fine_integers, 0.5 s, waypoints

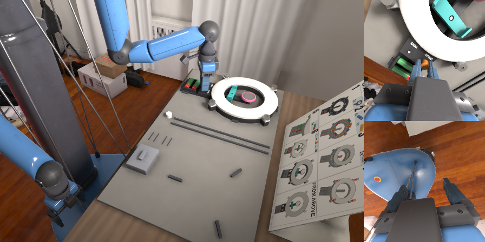R 136 -214 554, 0 0 -100, 0 -100 0, 94. L 365 369 815, 1 1 -100, 57 -82 0, 20. Base. Camera 658 -408 1393, -32 65 -69, 88 47 3
13610,-21385,55352,-31415,1,-1,9400,36523,36908,81459,-29880,-9422,-227,2042,0,0,0

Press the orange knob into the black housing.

13624,-21374,55349,-31420,5,3,9400,36549,36963,80502,-29889,-9425,-231,22,-3,8,0
